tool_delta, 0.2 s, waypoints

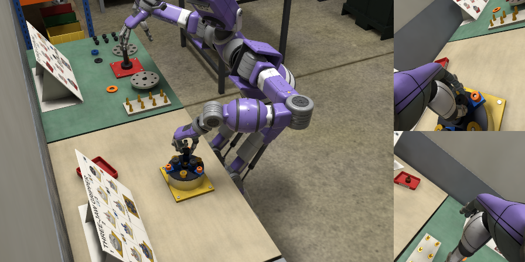R -266 878 1647, 0 100 0, -90 0 -43, 96, tips 15 -12 123, 21 106 124, 4 106 125, -13 107 122. L -62 1090 1212, 0 100 0, 96 0 -29, 17, tips 14 -31 124, 25 -63 125, 5 -64 124, -10 -42 56. Base. Camera 1211, -1 64 77, 100 2 0

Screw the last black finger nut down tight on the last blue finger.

R500500500 L501499501500500555485t504467485i496517494m500515494r500501500 B500500500
